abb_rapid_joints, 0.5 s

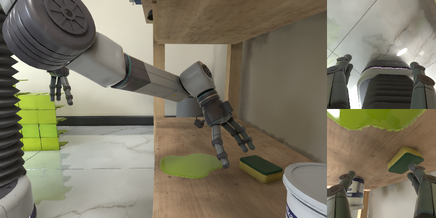R joints 38 19 -13 73 -14 -83 13, 618 -524 71, -1 -57 -82, 100 -2 0, 119, tips 0 -69 146, 12 67 147, -12 67 147. L joints 72 40 -82 119 -134 87 -12, 407 78 177, 0 0 -100, 0 -100 0, 126, tips 0 75 145, 12 -74 147, -12 -74 147. Torso joints 5. Camera 139 -709 278, 72 67 -18, 69 -73 0
T_ROB_R: MoveAbsJ [37.9,19.4,-12.6,73.3,-13.8,-82.8,13.3], vmax, fine, tool0;
T_ROB_R: g_MoveTo 119.1;
T_ROB_R: Set_thumb [0.0,-68.9,145.7];
T_ROB_R: Set_index [11.5,67.3,146.6];
T_ROB_R: Set_middle [-11.5,67.3,146.6];
T_ROB_L: MoveAbsJ [72.4,39.5,-81.7,119.2,-133.8,87.2,-12.0], vmax, fine, tool0;
T_ROB_L: g_MoveTo 126.1;
T_ROB_L: Set_thumb [0.0,75.1,145.4];
T_ROB_L: Set_index [11.5,-74.1,146.5];
T_ROB_L: Set_middle [-11.5,-74.1,146.5];
Set_torso [4.6];

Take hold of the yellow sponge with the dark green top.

T_ROB_R: MoveAbsJ [50.4,14.8,-8.9,58.9,-14.3,-79.8,8.7], vmax, fine, tool0;
T_ROB_R: g_MoveTo 119.3;
T_ROB_R: Set_thumb [0.0,-68.0,145.9];
T_ROB_R: Set_index [11.5,67.2,146.4];
T_ROB_R: Set_middle [-11.5,67.2,146.4];
